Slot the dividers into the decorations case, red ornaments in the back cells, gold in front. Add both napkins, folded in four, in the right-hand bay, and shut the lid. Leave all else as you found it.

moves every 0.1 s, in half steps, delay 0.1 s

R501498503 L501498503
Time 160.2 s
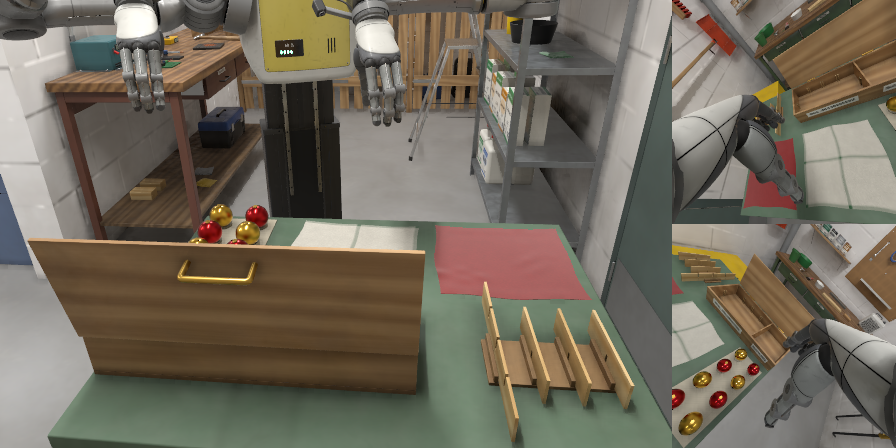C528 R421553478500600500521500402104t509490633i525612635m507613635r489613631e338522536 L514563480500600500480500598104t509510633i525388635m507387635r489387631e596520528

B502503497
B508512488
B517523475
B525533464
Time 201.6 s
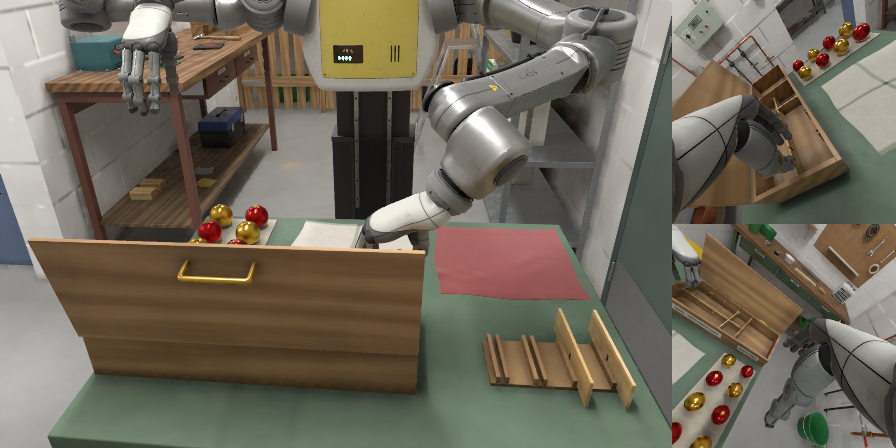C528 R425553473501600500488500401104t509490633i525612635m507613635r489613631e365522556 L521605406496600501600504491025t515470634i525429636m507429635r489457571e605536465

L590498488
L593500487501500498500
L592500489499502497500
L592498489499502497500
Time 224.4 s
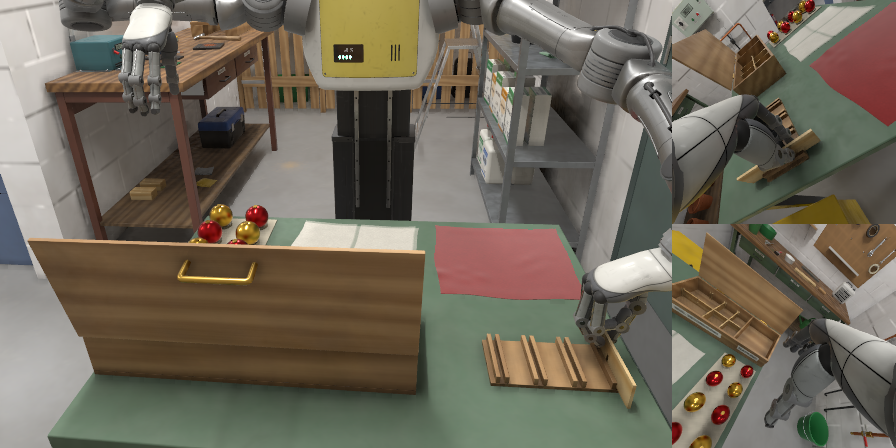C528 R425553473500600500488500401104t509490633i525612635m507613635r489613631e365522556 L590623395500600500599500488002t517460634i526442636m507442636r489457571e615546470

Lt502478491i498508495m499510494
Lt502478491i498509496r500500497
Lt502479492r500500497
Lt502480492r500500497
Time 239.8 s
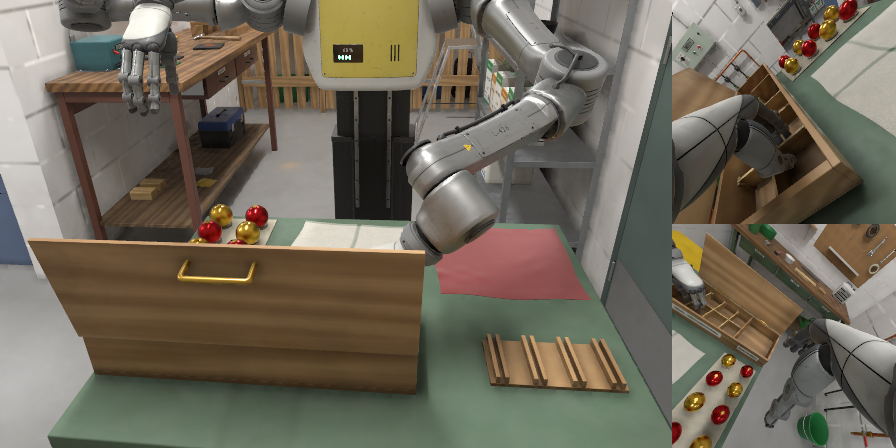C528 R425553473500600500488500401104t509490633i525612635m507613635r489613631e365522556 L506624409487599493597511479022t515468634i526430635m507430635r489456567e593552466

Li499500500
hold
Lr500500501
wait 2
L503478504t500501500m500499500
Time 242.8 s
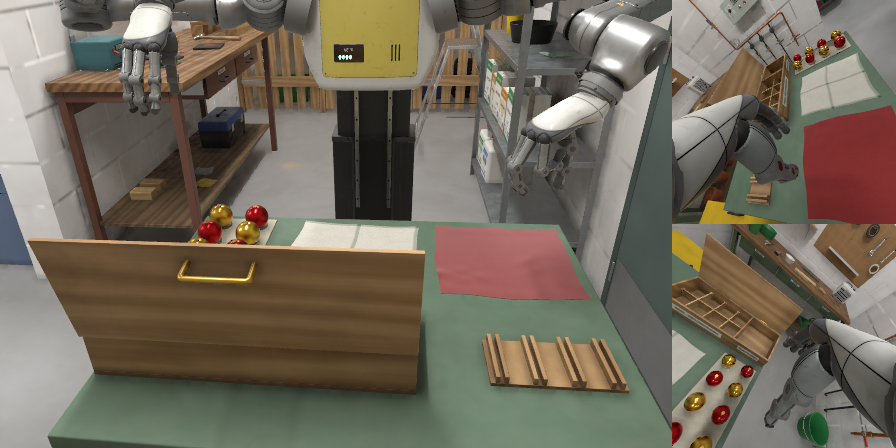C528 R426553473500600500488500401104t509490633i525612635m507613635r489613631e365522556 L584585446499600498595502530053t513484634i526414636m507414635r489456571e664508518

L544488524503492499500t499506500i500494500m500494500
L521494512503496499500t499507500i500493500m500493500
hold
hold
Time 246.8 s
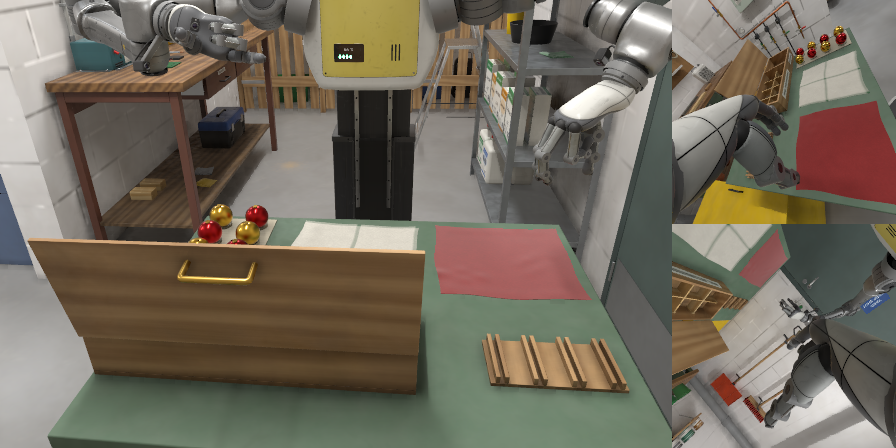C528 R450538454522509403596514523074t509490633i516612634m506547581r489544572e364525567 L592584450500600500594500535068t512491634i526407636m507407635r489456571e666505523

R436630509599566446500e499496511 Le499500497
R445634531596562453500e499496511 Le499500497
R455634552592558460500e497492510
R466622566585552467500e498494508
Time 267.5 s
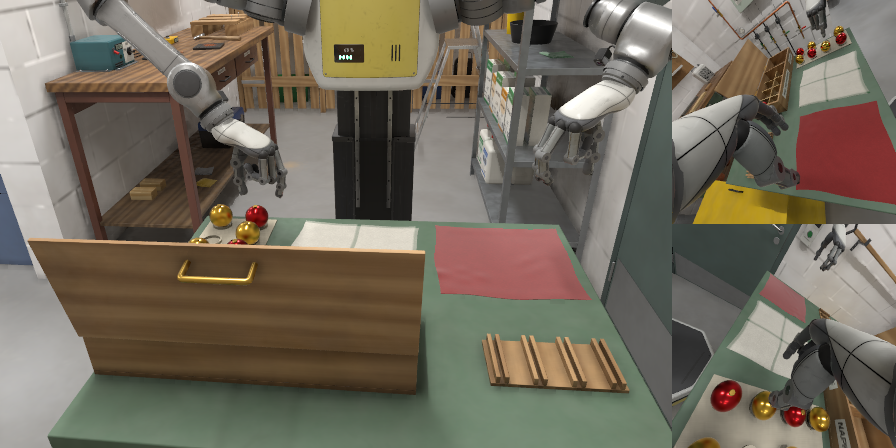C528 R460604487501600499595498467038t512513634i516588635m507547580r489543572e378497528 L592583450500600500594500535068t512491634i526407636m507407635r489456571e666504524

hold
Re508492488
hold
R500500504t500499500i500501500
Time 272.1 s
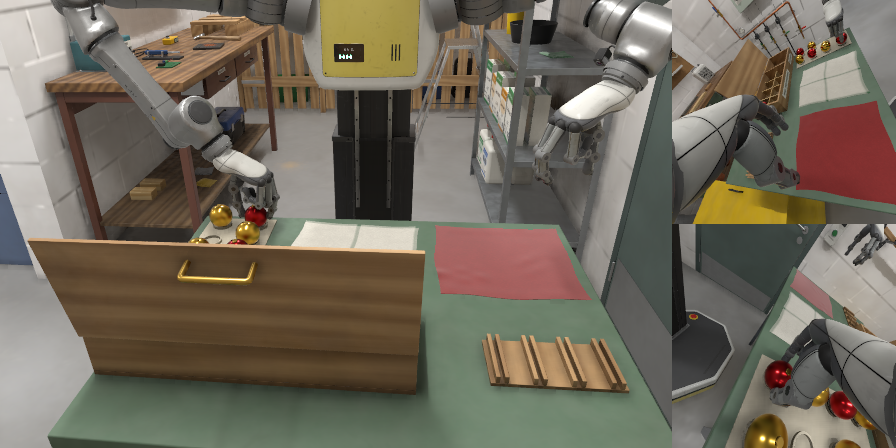C528 R454624502500600500597501476029t513518634i516578635m507547574r489544566e374513530 L592584450500600500594500535068t512491634i526407636m507407635r489456571e666504524

Rt500511499m500500497r500501497
Rt500512499m500500497r500501497
Rt500512498m500501497r500501498
Rt500512498
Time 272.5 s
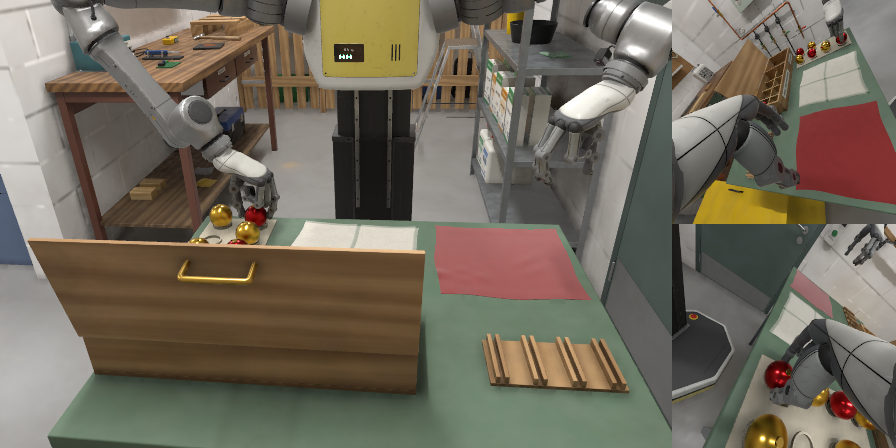C528 R454624502500600500597501476029t513517634i516577635m507547570r489545562e374513530 L592584450500600500594500535068t512491634i526407636m507407635r489456571e666504524

Rt500511498m500501498r500502499
Rt500511499
Rt500511499
Rt500511499
R499488502t500512498
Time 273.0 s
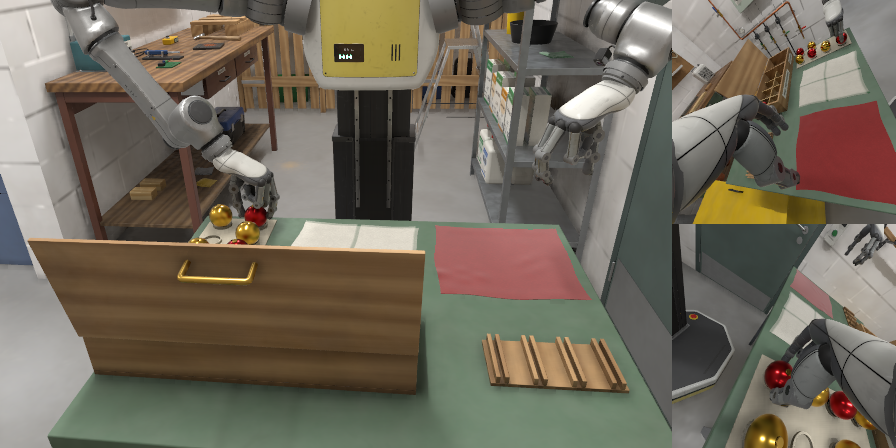C528 R454624502500600500597501476029t513517634i516577635m507548567r489547560e374513530 L592584450500600500594500535068t512491634i526407636m507407635r489456571e666504523

R499468502t500512498
R501442498t500512498
R500418496t500511499
R503414484500502500500t500511499
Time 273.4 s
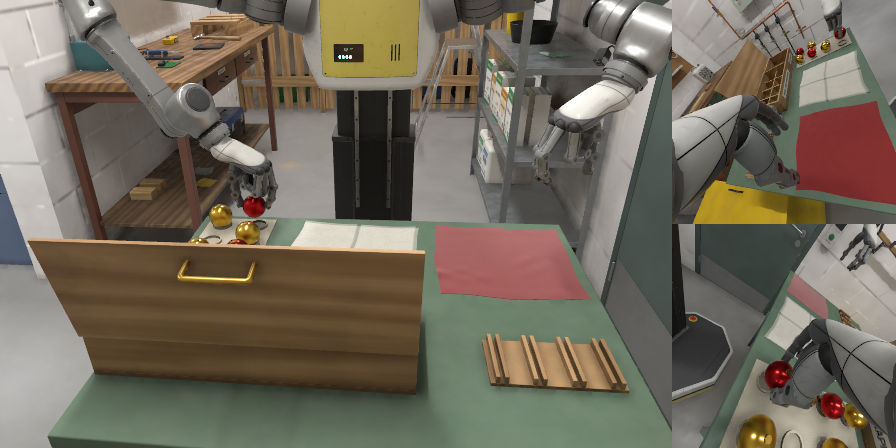C528 R454613502500600500597500476029t513517634i516577635m507548567r489547560e375502532 L592584450500600500594500535068t512491634i526407636m507407635r489456571e666504524

R508424470500504500500t500511499
R515448451501508498500t500512498
R524472432499514497500t500512498
R531490417499518497500t500512498
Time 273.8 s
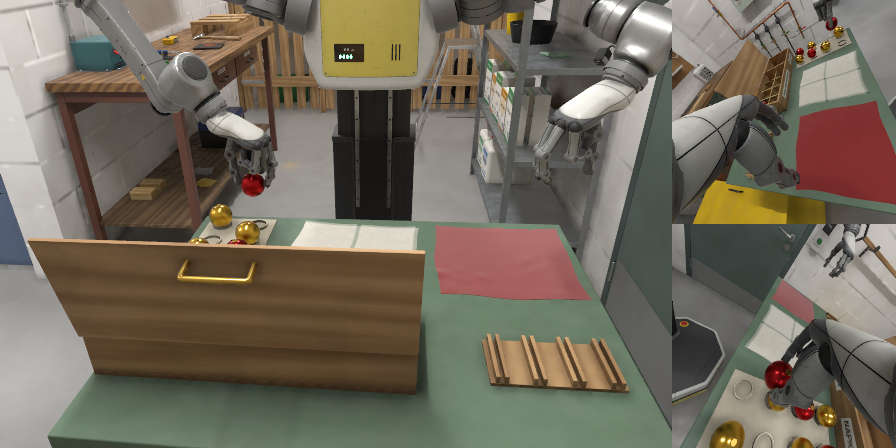C528 R457602492501600500595499470029t513517634i516577635m507548567r489547560e379493530 L592584450500600500594500535068t512491634i526407636m507407635r489456571e666505523

R535496413499518497500t500512499
R535496413497518496500t500512499
R535496413495520497500t500512499
R535496413495520497500t500512498
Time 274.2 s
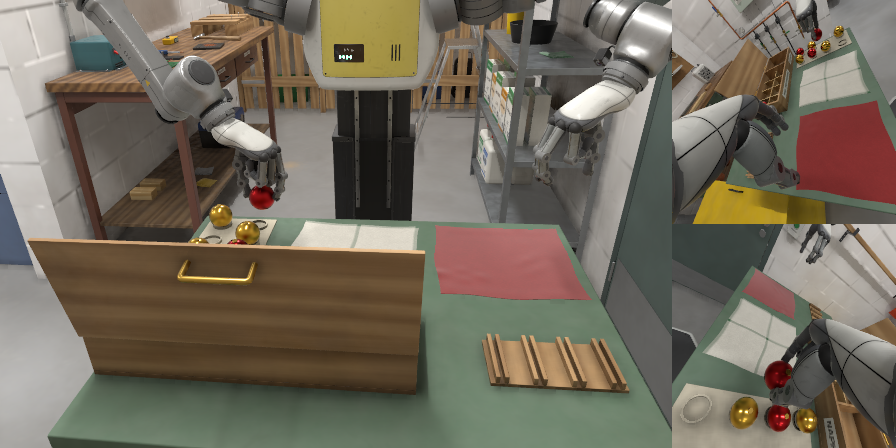C528 R463601475502600500591498459029t513517634i516577635m507548567r489547560e383494521 L592584450500600500594500535068t512491634i526407636m507407635r489456571e666504523

R535498413497520496500t499512498
R534498410497520496500t499512498
R534498410495520497500t499512498
R534498412495520497500t499512498
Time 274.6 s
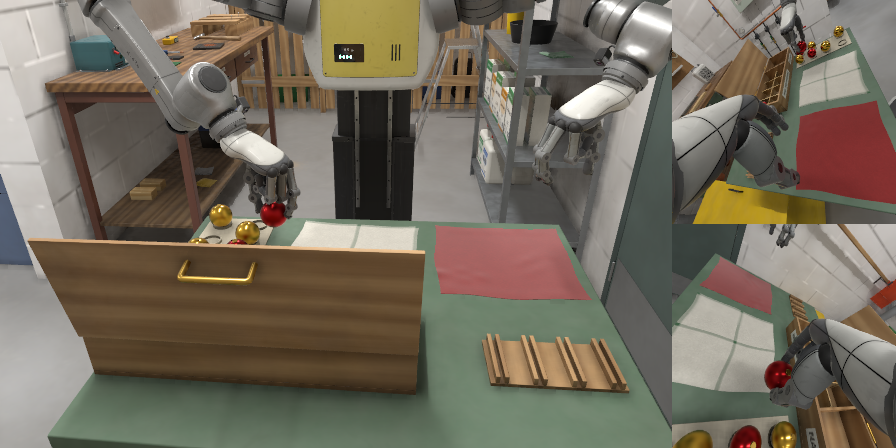C528 R472601454504600498584496445029t513517634i516577635m507548567r489547560e393497507 L592584450500600500594500535068t512491634i526407636m507407635r489456571e666504524

R535498413495520496500t499512498
R535496413497520496500t499512499
R534496412496520498500t499512499
R534496412495520497500t499512499
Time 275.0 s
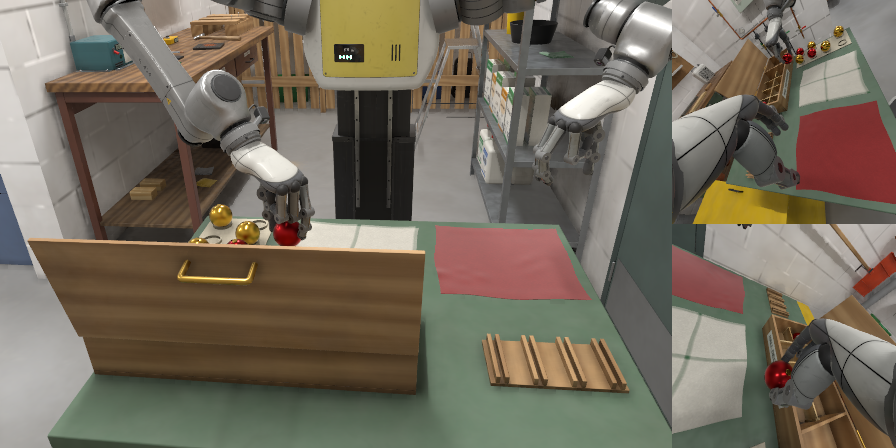C528 R479600435505600496575493434029t513517634i516577635m507548567r489547560e403500497 L592584450500600500594500535068t512491634i526407636m507407635r489456571e666504524

R534498412495520497500t499512498e557518454
R534498412496520498500t499512498
R534498412496520498500t499512498
R535498413495520496500t499512498
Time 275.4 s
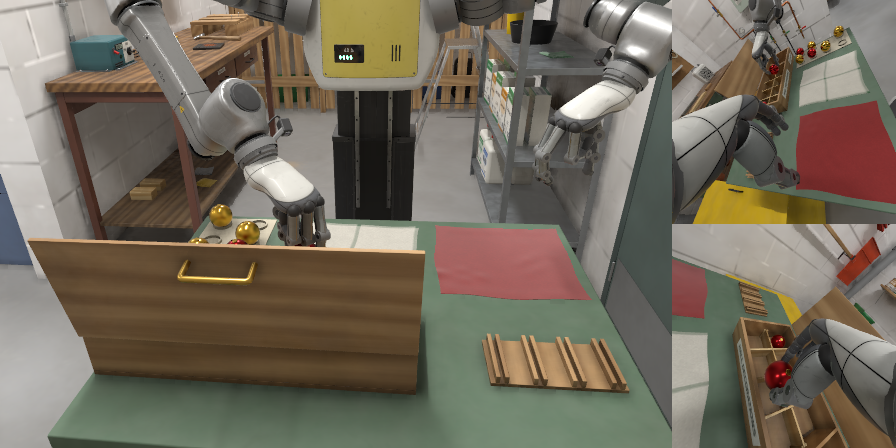C528 R487600416506600494565491424029t513517634i516577635m507548567r489547560e416501488 L592584450500600500594500535068t512491634i526407636m507407635r489456571e666504524

R534498412495520497500t499512498
R530512419496518498500t499512498
R528532433496512498500t499512499
R521546452496508498500t499511499
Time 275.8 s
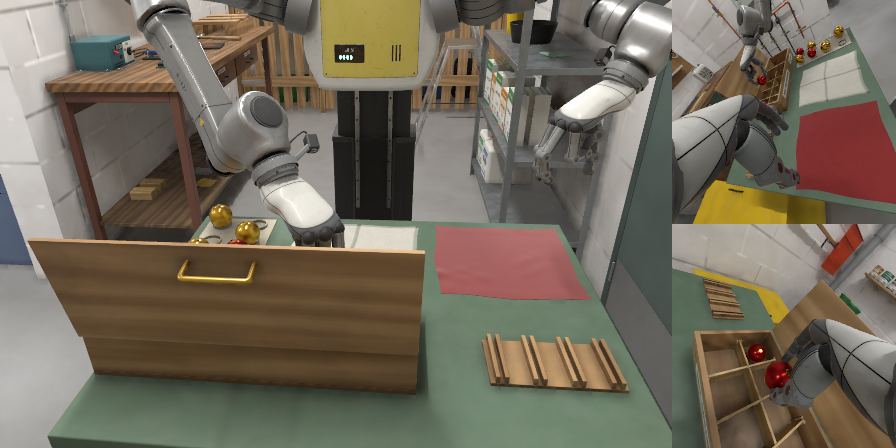C528 R494603398508599492556489418029t513517634i516577635m507548567r489547560e429507480 L592584450500600500594500535068t512491634i526407636m507407635r489456571e666504524

R512546470t499511499
R505534485t499512498
R500516496497500501500t499512498
Rt499512498
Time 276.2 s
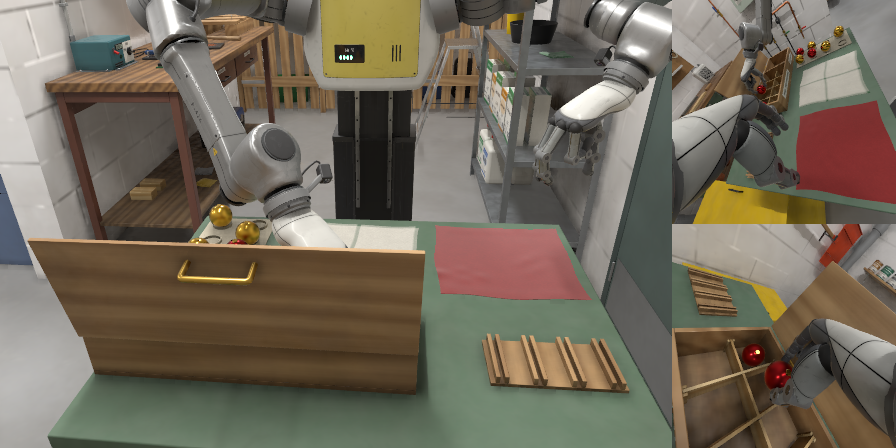C528 R496610394508599491554489417029t513517634i516577635m507548567r489547560e433516478 L592584450500600500594500535068t512491634i526407636m507407635r489456571e666504524

Rt499512498
R498498504t499512498
Rt499512498
Rt499512498
R496498503t499512499
Rt499512499
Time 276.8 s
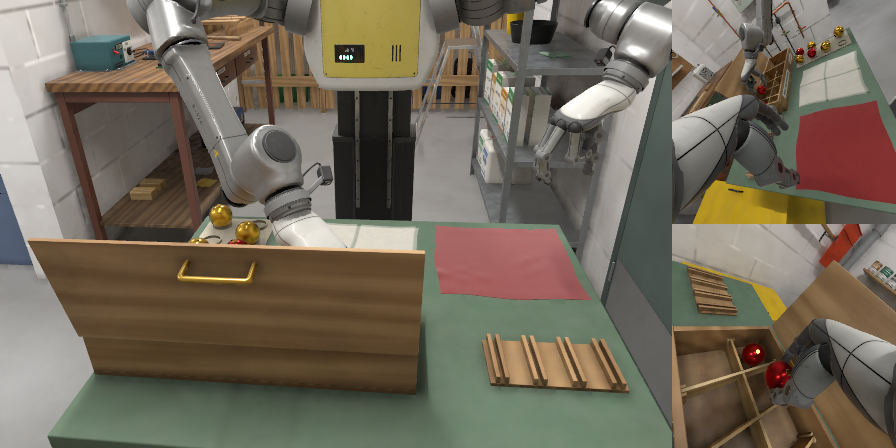C528 R496610394507599491554488417029t513517634i516577635m507548567r489547560e433516478 L592584450500600500594501535068t512491634i526407636m507407635r489456571e666504524

Rt499512499
Rt499512498
Rt499512498
Rt499512498
R498502504t499512498
R498510504t498512498
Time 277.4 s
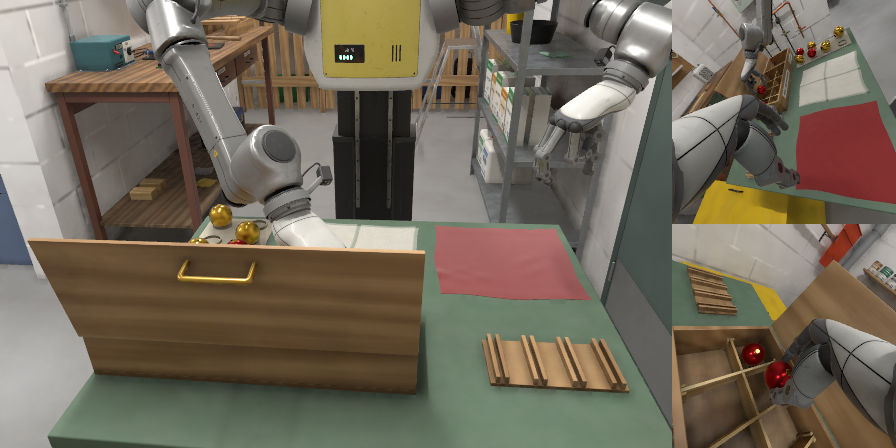C528 R496610394507599491554488417029t513517634i516577635m507548567r489547560e433516478 L592584450500600500594501535068t512491634i526407636m507407635r489456571e666504524

R498516504t498512498
R498522504t498512498
R496524503t498512498
R497522501t498512498
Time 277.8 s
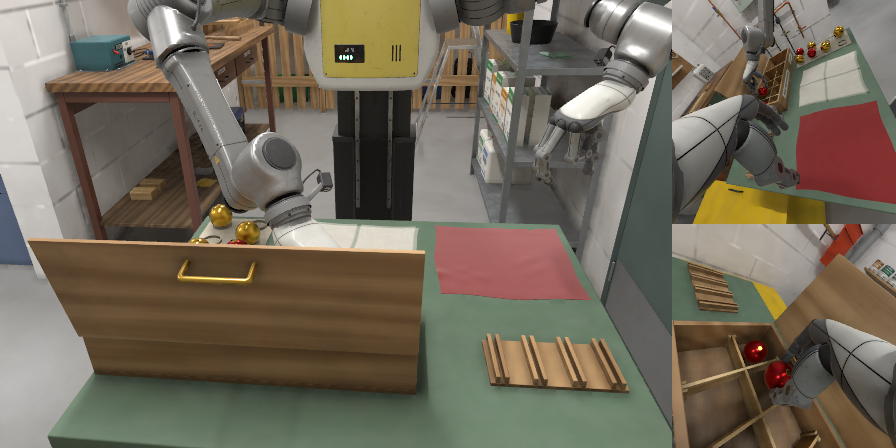C528 R496615394507599491554489417029t513517634i516577635m507548567r489547560e433520478 L592584450500600500594501535068t512491634i526407636m507407635r489456571e666504524

R498522504t498512498
R500522504t498512498
R498518504t498512499
R498512504t498512499
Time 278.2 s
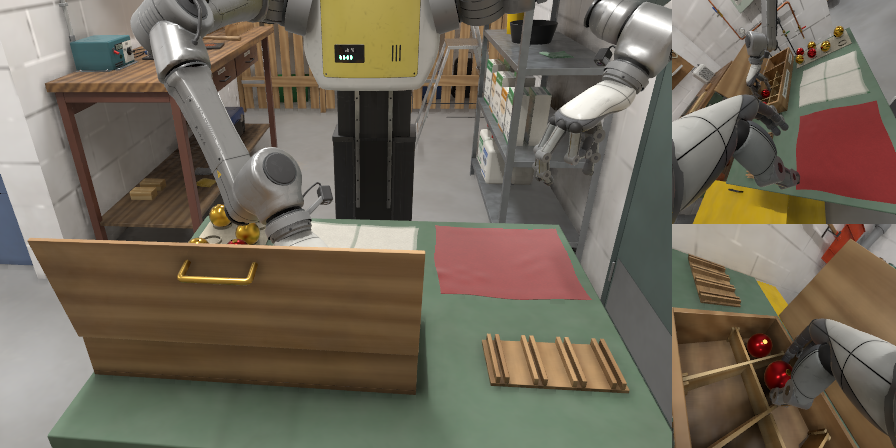C528 R496619394507599491554488417029t513517634i516577635m507548567r489547560e433525478 L592584450500600500594501535068t512491634i526407636m507407635r489456571e666504524

R499504502t498512499
Rt498512498
R498498504t498512498
Rt498512498
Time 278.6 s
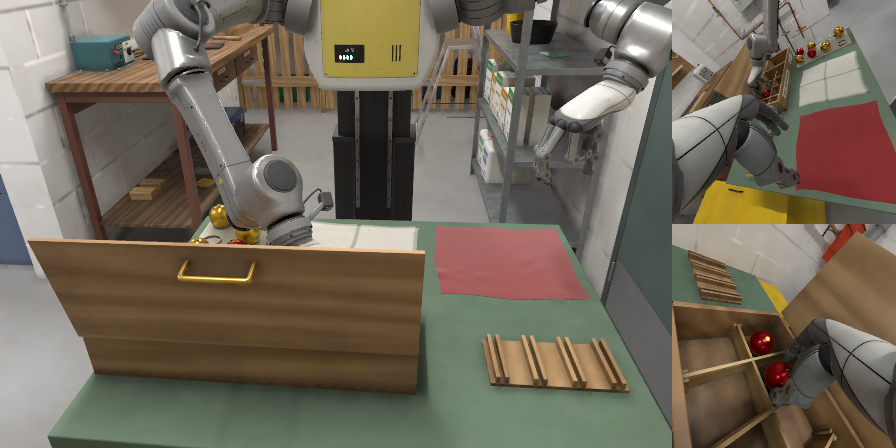C528 R496621394507599491554488417029t513517634i516577635m507548567r489547560e433526478 L592584450500600500594501535068t512491634i526407636m507407635r489456571e666504524

Rt498509499i501491499
Rt499503500i500497500
Rt500499500i500501500
hold
Rt500499500
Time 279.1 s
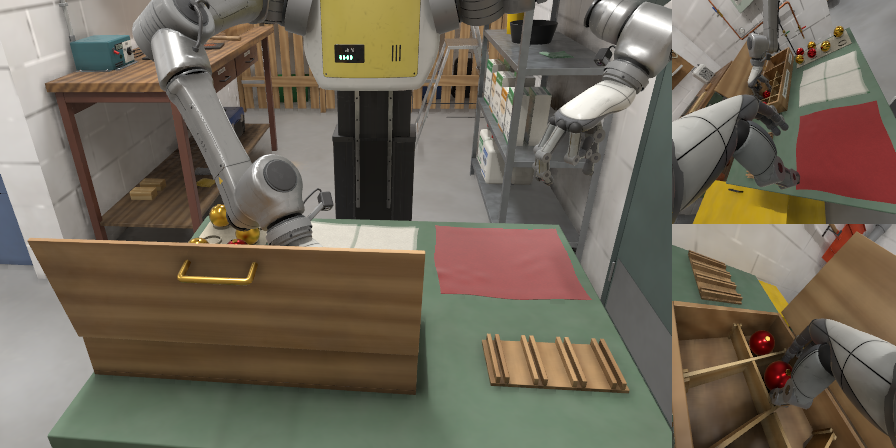C528 R496621394507599491554488417031t513516634i516578636m507548567r489547560e433526478 L592584450500600500594501535068t512491634i526407636m507407635r489456571e666504524

Ri500501500
Rt500498500i500502500
Rt500498500
Rt500500499i500504500m500499505r500498505
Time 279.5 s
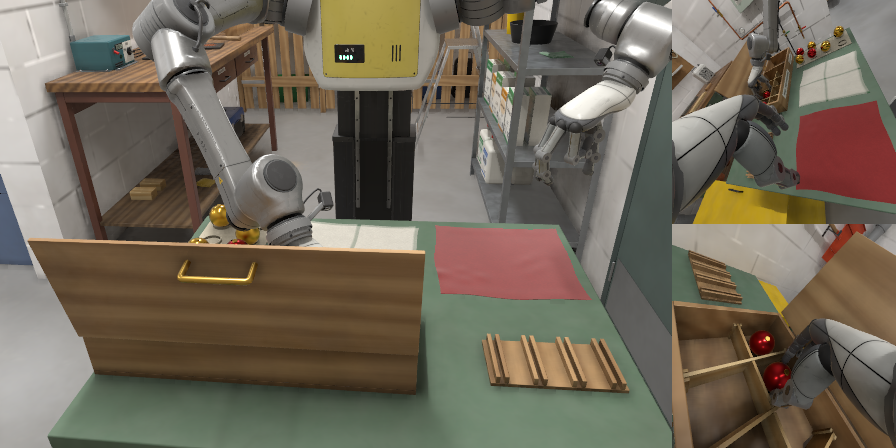C528 R496621394507599491554488417033t513515634i516580635m507548567r489547560e433526478 L592584450500600500594501535068t512491634i526407636m507407635r489456571e666504524

Rt500502500m500498508r500497507
Rt500503500i500503500m500498508r500497507
Rm500500507r500499506
Rm500501505
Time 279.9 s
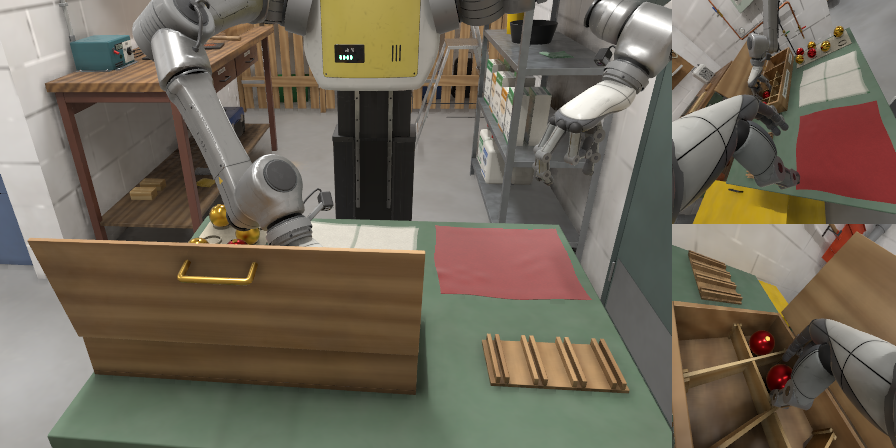C528 R496621394507599491554488417033t513516634i516584635m507546575r489544568e433526478 L592584450500600500594501535068t512491634i526407636m507407635r489456571e666504524

Rt500501500r500500503
Rm500500502
hold
hold
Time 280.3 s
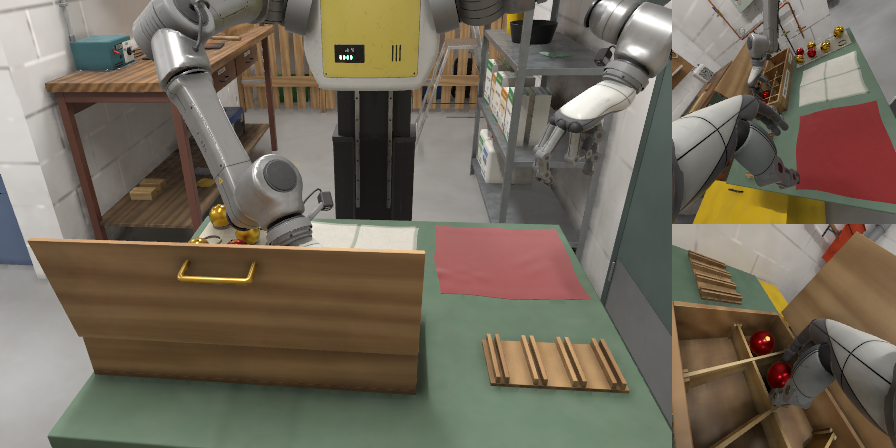C528 R496621394507599491554488417032t513517634i516584635m507547580r489543571e433526478 L592584450500600500594501535068t512491634i526407636m507407635r489456571e666504524

hold
hold
hold
hold
